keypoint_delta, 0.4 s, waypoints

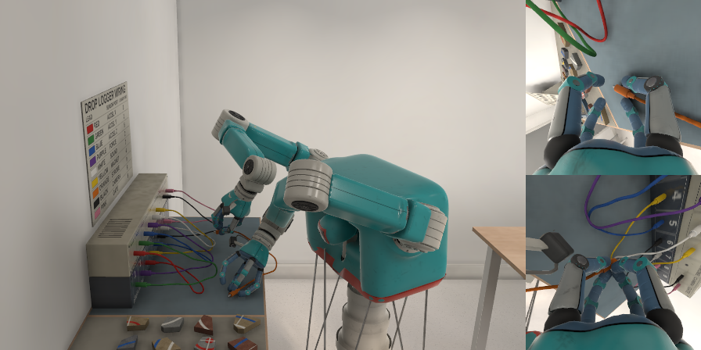R -109 544 1263, -50 85 17, -32 -37 87, 7, tips 0 -14 121, 6 0 116, 0 6 117, -12 0 121. L -64 626 1088, -53 63 -57, -21 55 81, 37, tips 0 24 123, 26 0 123, 0 -26 123, -25 0 123. Base. Camera 650, 0 29 96, 100 -2 0

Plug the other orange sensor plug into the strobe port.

R500500500497498506502503494t500510494i493500495m500492495r517500489 L501511500506486479494516524t500485500i485500500m500516500r515500500 B500500500
